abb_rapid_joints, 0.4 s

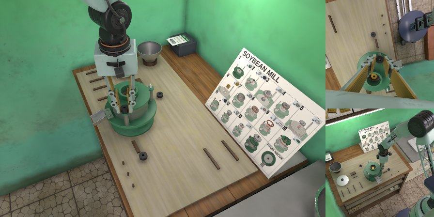R joints -16 31 123 0 26 128, 622 171 193, 0 0 -100, -93 36 0, 30. Torso joints 230. Base. Camera 463 -462 835, 31 62 -72, 90 -44 0
MoveAbsJ [-16.1,30.7,123.3,-0.1,26.0,127.6], vmax, fine, tool0;
g_MoveTo 29.6;
Set_torso [230.0];
Set_base [0.0,0.0,0.0];

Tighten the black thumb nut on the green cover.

MoveAbsJ [-16.2,30.7,123.4,-0.1,25.9,165.4], vmax, fine, tool0;
g_MoveTo 43.9;
Set_base [0.0,0.1,0.0];
